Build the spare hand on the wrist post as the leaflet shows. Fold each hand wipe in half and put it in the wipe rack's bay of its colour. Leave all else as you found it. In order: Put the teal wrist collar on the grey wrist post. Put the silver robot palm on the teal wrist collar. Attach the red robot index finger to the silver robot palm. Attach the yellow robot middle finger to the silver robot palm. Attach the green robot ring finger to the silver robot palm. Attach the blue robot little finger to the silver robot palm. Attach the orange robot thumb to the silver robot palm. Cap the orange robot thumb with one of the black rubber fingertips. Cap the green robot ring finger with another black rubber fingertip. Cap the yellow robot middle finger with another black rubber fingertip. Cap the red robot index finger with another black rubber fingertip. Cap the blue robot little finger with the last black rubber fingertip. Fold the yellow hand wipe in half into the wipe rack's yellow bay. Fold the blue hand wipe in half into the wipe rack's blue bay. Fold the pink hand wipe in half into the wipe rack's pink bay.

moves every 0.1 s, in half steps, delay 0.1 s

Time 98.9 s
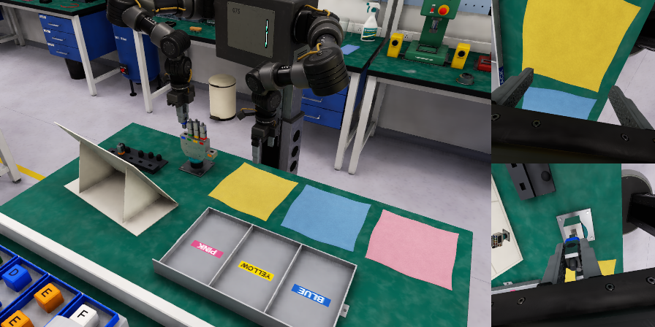C537 R443685566500600501548499588021e395589590 L517692523500600500547500588110e552597481

R500516500
hold
hold
hold
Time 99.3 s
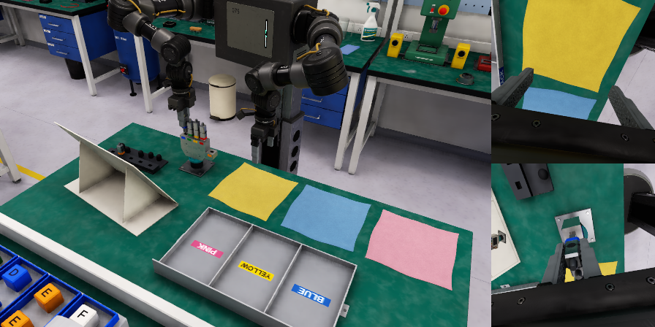C537 R443687566500600501548499588021e395591590 L517691524500600500547500588110e552597481

hold
hold
hold
R498502502500498500500
R498504502
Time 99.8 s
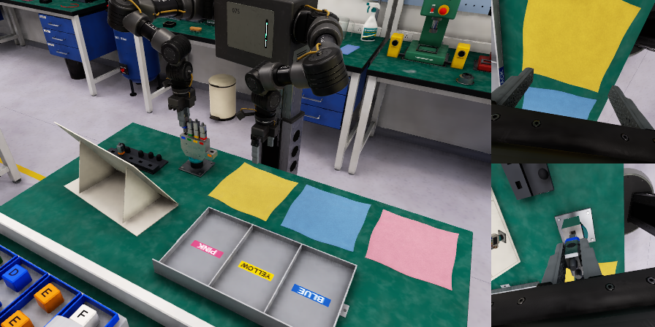C537 R443687566500600501548499588021e395591590 L517692524500600500547500588110e552597481

R498506502
R498506502
R500508502
R500508500
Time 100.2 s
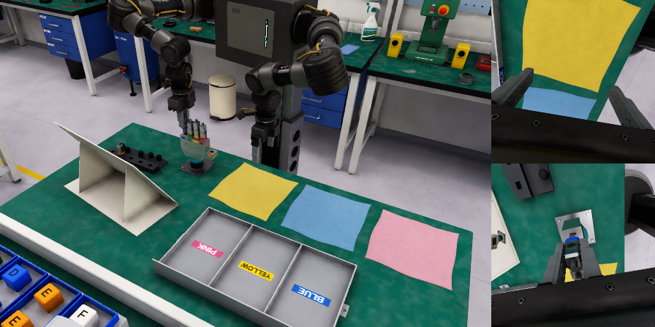C537 R442688566500600501547499588021e394592590 L517692524500600500547500588110e552597481

R502508500
R500508500
R500508502
R500510502
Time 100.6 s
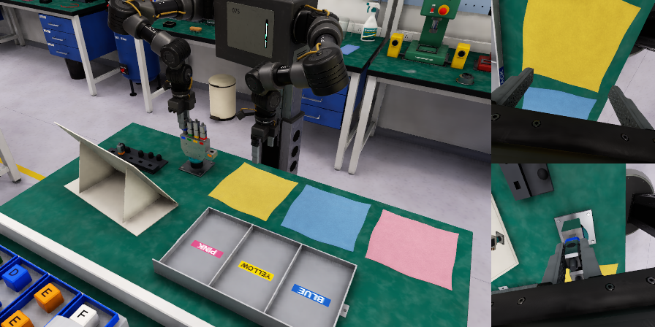C537 R443690566500600501547499588021e394593590 L517692524500600500547500588110e552597481

R500510502
R498510502
R498508502
R500508502
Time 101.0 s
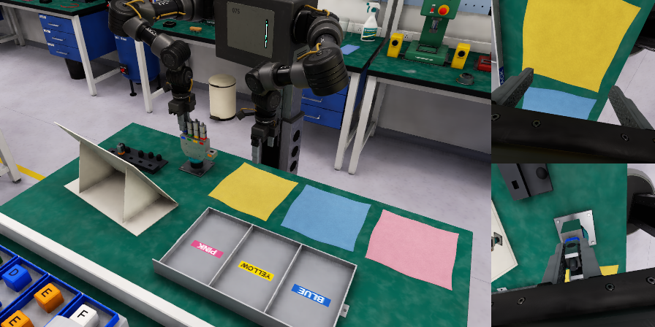C537 R443692566500600500547499588021e394595590 L517692523500600500547500588110e552597481

R500510500
R498510500
R498508500
R498506502
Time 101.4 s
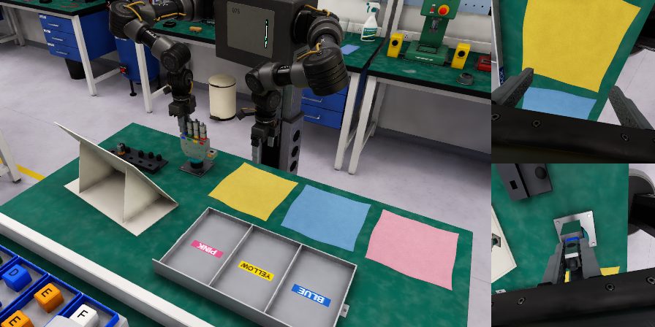C537 R443694566500600501547499588021e395597590 L517692524500600500547500588110e552597481

R500506502
hold
hold
R500504502
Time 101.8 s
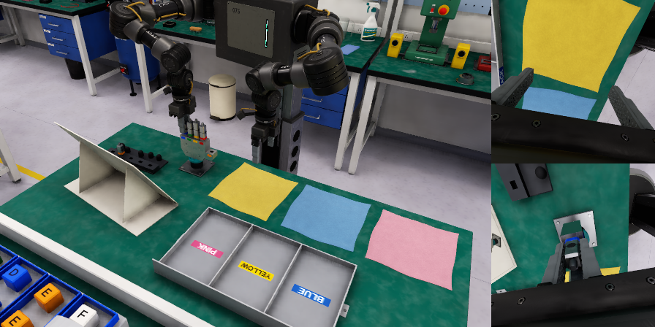C537 R443694566500600500547500588021e395597590 L517692524500600500547500588110e552597481

R500502502500500500517
R500500500
hold
R500500500
hold
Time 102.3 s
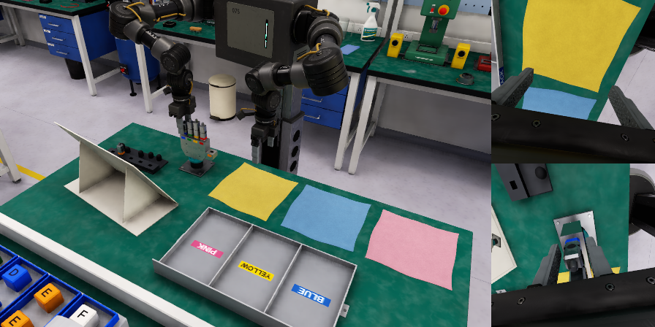C537 R443694566500600500547500588038e395597590 L517691524500600500547500588110e552597481

hold
R500486500
R500470500
R500452500
R497442504e496448509
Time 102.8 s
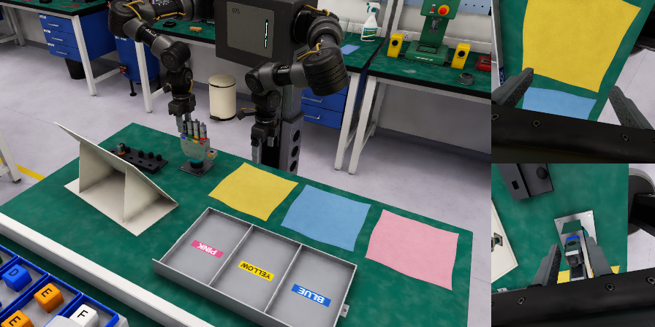C537 R442690566500600500547500588038e394593590 L517692523500600500547500588110e552597481

R479442504e487444524
R456452506
R433482508
R421512510
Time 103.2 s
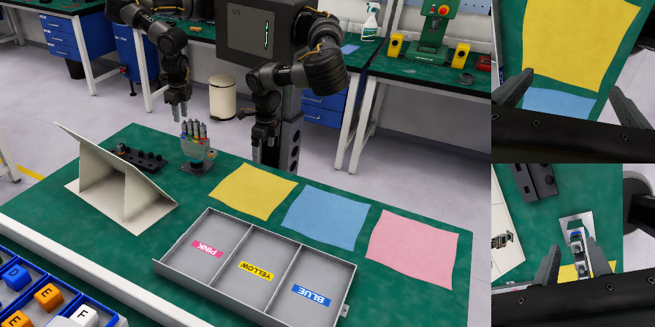C537 R436679566500600500547500588038e389584598 L517691523500600500547500588110e552597481

R415528511
R415528509
R415528509
R417526507500500500505e471512548
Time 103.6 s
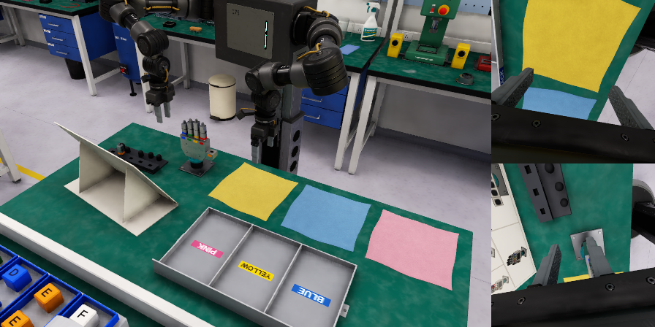C537 R419685568501600500547499588038e381589609 L517691524500600500547500588110e552597481

R417528509
R417528507500500502503
R415528509
R417526509
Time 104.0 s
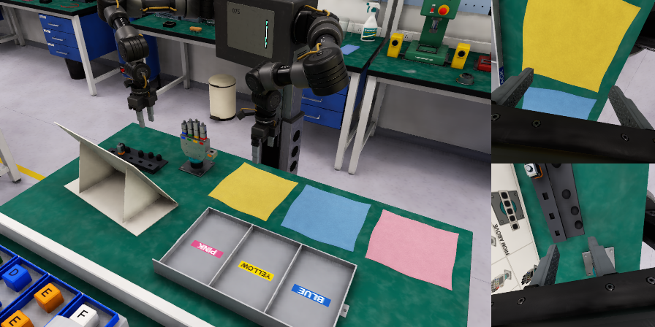C537 R401691570500600501547499588041e376592617 L517692524500600500547500588110e552597481

R419528512
R419530510
R424536506
R430546505e497524506
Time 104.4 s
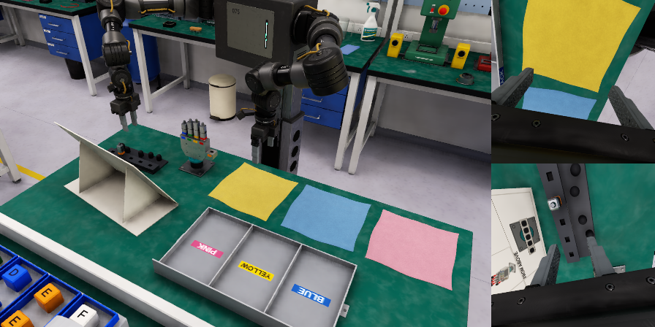C537 R384697572500600501547499588041e374596623 L517691524500600500547500588110e552597481

R444562504500500500504e501534496 Le500500498
R461574501e504546491
R482574501e508548487
R494568501500500502497
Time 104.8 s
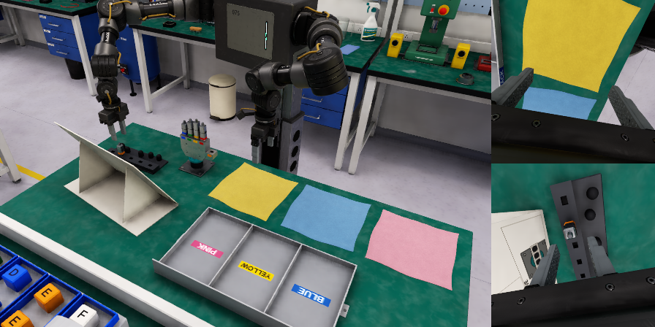C537 R373711572501600501547499588045e375605621 L517692524500600500547500588110e552598481

R498550500
R502540502
R500516500
R500506498
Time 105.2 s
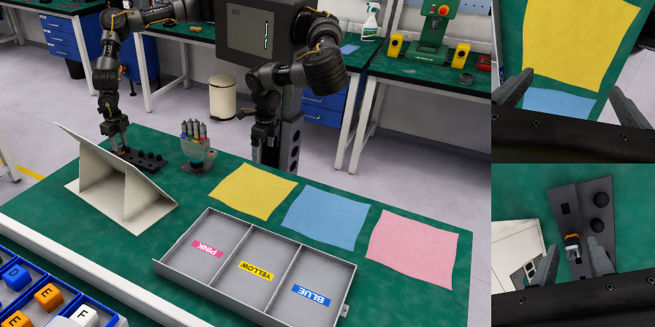C537 R373720573500600501547499589042e376611619 L517692524500600500547500588110e552597481

hold
hold
hold
R500498500498500500460
R500498500500500500460
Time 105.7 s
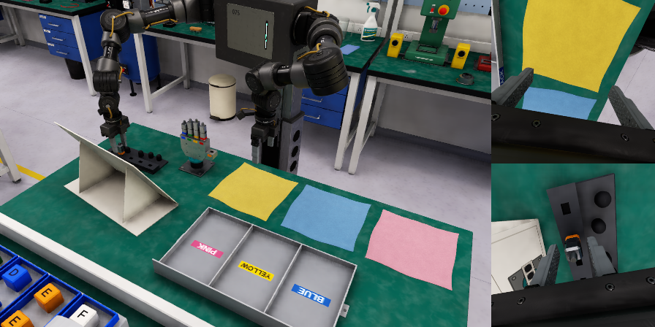C537 R373721572500600500547500588042e376611619 L517692524500600500547500588110e552597481

R500500502500500500460
R500500500500500500471
hold
hold
hold
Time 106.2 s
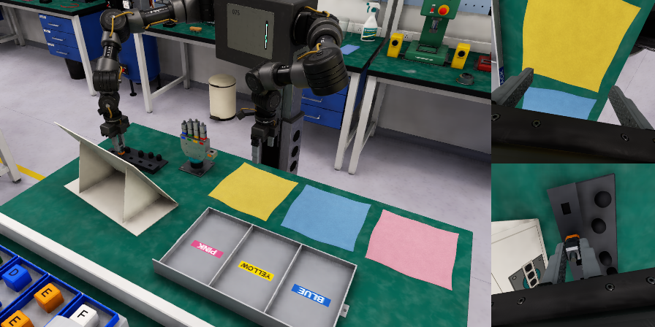C537 R373720572500600500547500589020e376611619 L517691524500600500547500588110e552597481

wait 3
R500488502
R500474502
R500456500
R502444498
R505432497
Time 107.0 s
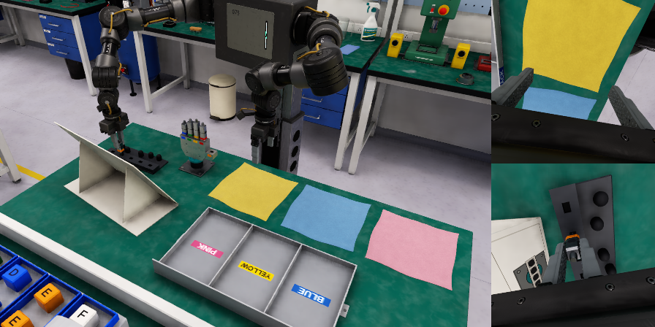C537 R373714572500600500547500588020e375605621 L517692524500600500547500588110e552597481

R511426496
R526432489e500450498
R544446480
R560462474
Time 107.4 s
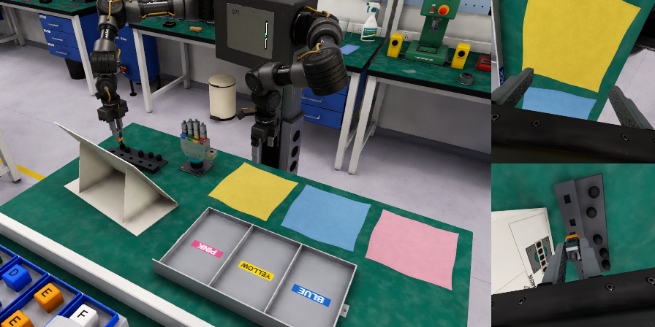C537 R377700571500600500547500588020e374596621 L517691524500600500547500588110e552597481

R567472469
R571480468
R571480468
R571480468
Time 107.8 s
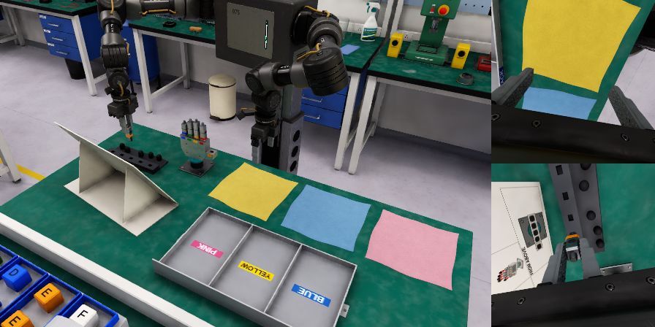C537 R391694564500600500547500588020e378594614 L517692523500600500547500588110e552597481

R571480468
R571480470e527486454
R571480468e529484452
R571480468e531488453
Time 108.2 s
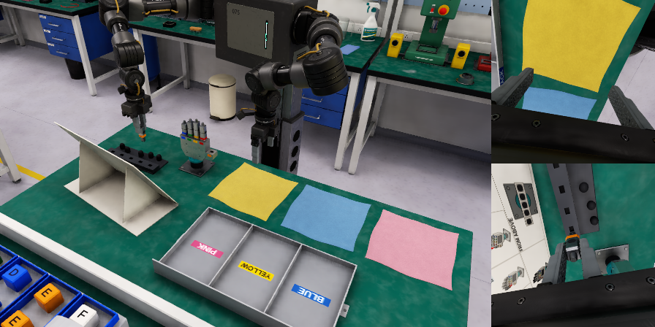C537 R406690558500600500547500588020e383591605 L517692524500600500547500588110e552597481

R569482468e533492453
R571482468
R571480468
R571480468
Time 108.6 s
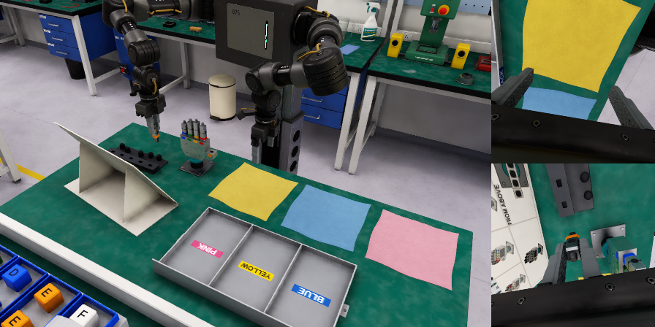C537 R421686551500600500547500588020e391590595 L517691524500600500547500588110e552597481

R569480468
R571480466
R571480468
R573480469e553486455
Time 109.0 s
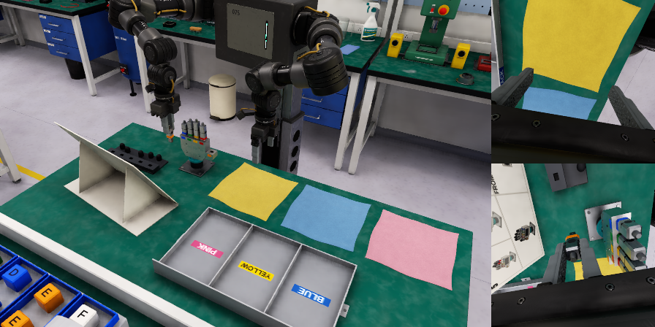C537 R435682544500600500547500588020e400588585 L517691524500600500547500588110e552597481

R573480469e557482456
R573480469e561470458
R572480471e564470461
R571480476e559478466
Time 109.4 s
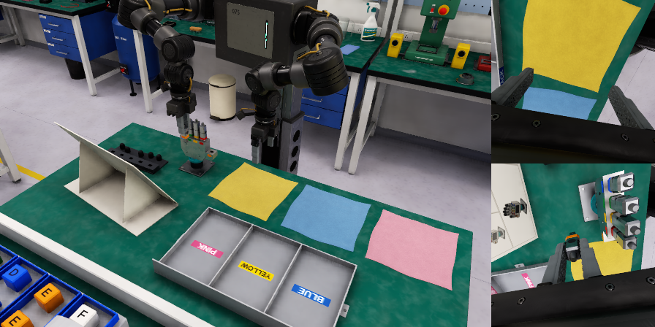C537 R451678538500600500547500588020e413583576 L517691524500600500547500588110e552597481

R571484491e550490472
R564494518
R553504546
R537512564
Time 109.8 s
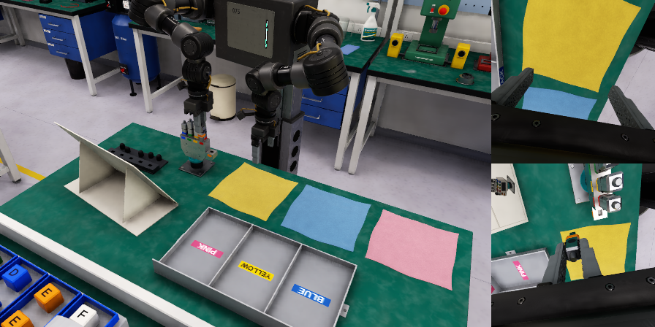C537 R465676538500600500547500588020e420582572 L517692523500600500547500588110e552597481

R526522568
R515544552
R502562531
R497566514e499546496
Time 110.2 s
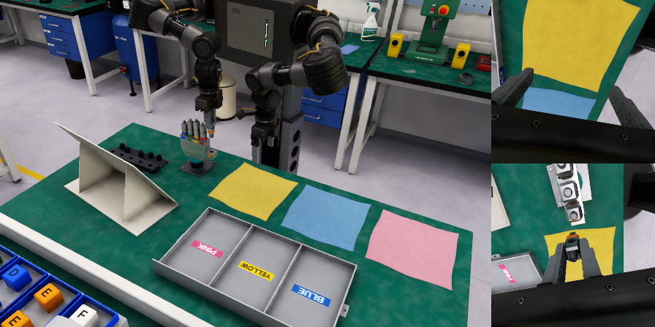C537 R470682550500600500547500589020e419589572 L517691524500600500547500588110e552597481

R495560505
R497546504
R497532504
R500516502
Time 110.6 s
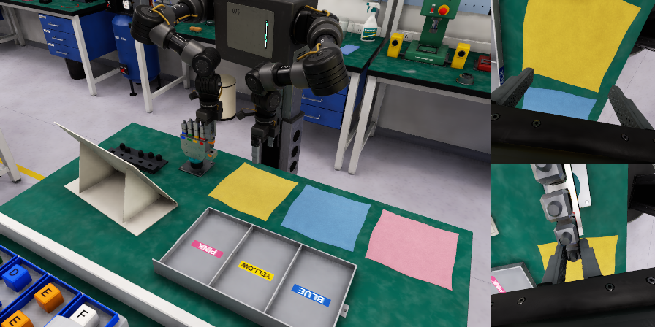C537 R469694552500600500547500589020e419597571 L517692523500600500547500588110e552597481

hold
R500500500
hold
hold
hold
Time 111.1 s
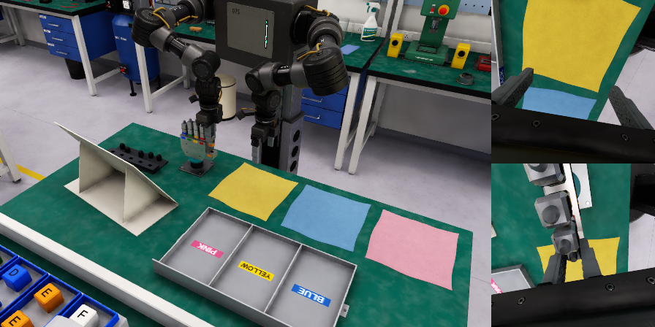C537 R469695552500600500547500588020e419597571 L517692524500600500547500588110e552597481

R500500502
R499502504
R499504504
R500506502
R500508502
R500508502
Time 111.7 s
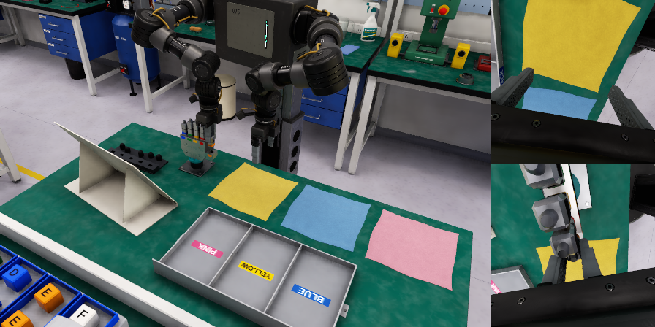C537 R469696552500600500547500588020e419599571 L517692524500600500547500588110e552597481

R500508500
R500508500
R500508500
R500508500
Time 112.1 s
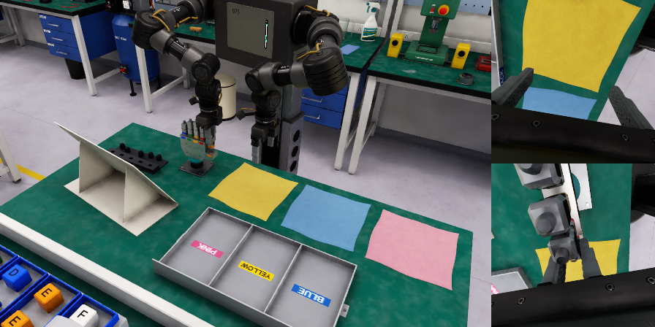C537 R469698552500600500547500588020e419600571 L517692524500600500547500588110e552597481

R500508502
R500508502
R500508502
R498508500
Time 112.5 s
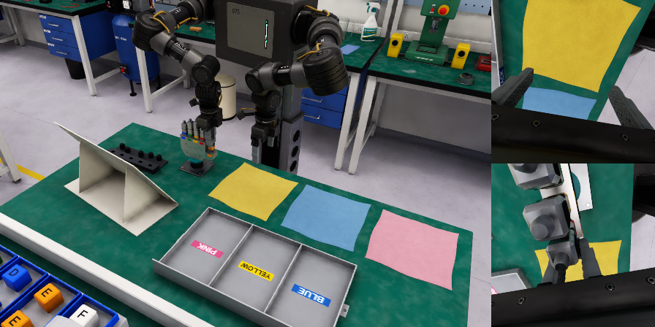C537 R469700552500600500546500589020e419601571 L517692523500600500547500588110e552597481

R498508500
R500508500
R500506502
R500506502
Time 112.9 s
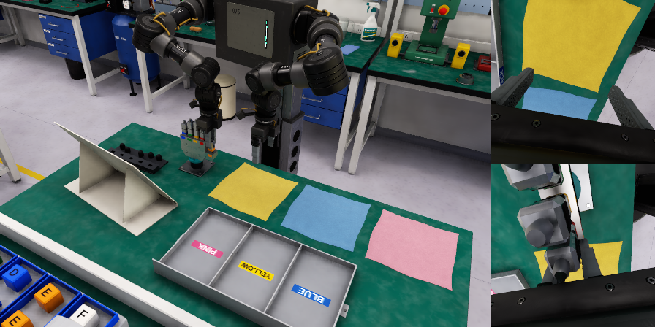C537 R469702552500600500547500588020e419603571 L517692524500600500547500588110e552597481

R498506500
hold
hold
hold
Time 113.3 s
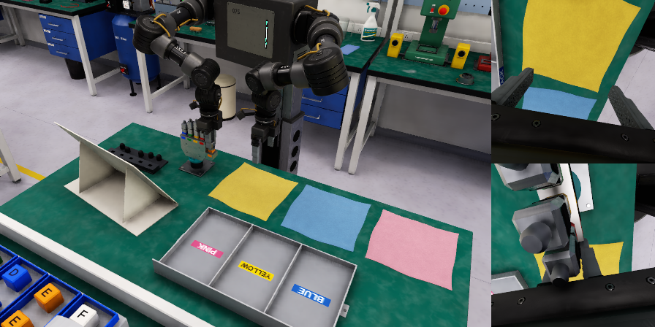C537 R469702552500600500547500589020e419603571 L517691524500600500547500588110e552597481

R500502502500500500515
R500502502500500500514
hold
hold
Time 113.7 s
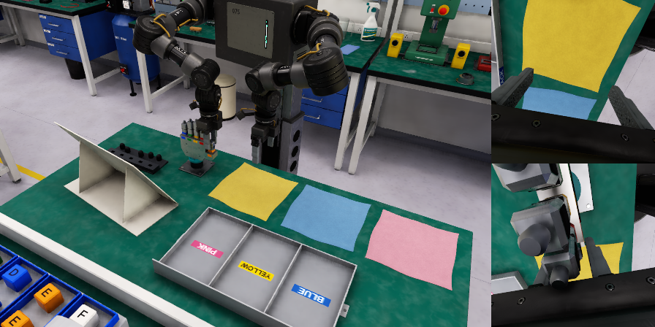C537 R468703552500600500547500588034e419604571 L517692524500600500547500588110e552597481

R500490500
R500476500
R500456500
R500440500e498448502
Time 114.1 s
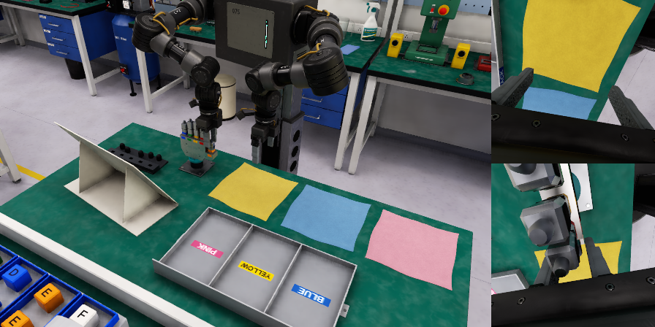C537 R468698552500600500547500589034e419600572 L517692523500600500547500588110e552597481

R500430500
R500428500
R502428502
R502428500
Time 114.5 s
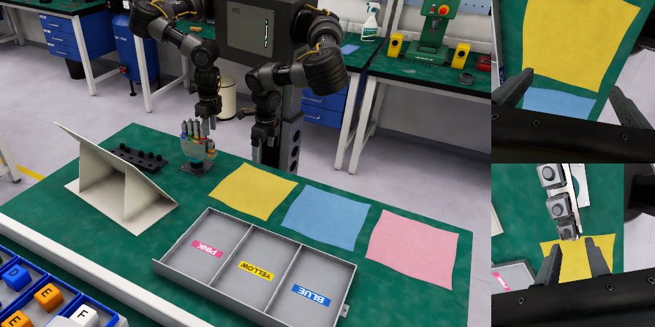C537 R469683552500600500547500589034e417588573 L517692524500600500547500588110e552597481

R500438500
R500450500
R500466500
R500484500
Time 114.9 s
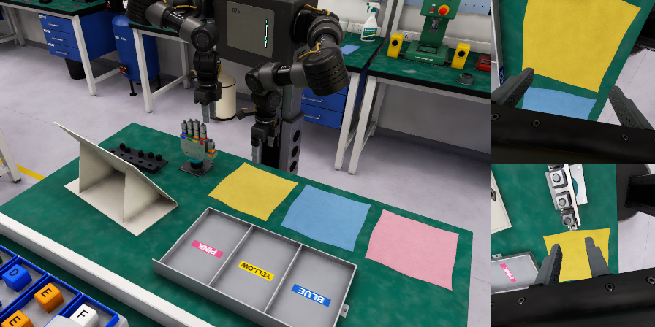C537 R469672552500600500547500588034e417580574 L517691524500600500547500588110e552597481

hold
hold
R487502504
R474502509
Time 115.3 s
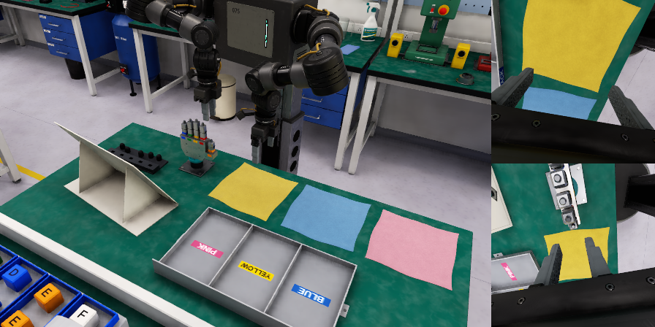C537 R468672553500600500547500589034e416579575 L517692523500600500547500588110e552597481

R457500514
R440500517e455492534
R425502523e445492545
R418502526
